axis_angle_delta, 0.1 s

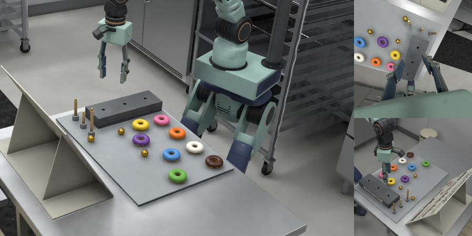R 535 -153 190, 0 0 -100, 26 -96 0, 60. Base. Camera 1871 941 1098, -72 -45 -52, -57 81 9

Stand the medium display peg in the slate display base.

position: 1.0 -1.2 -0.9; rotation: -0.01 -0.04 1.00 1.3; gripper: 5.5
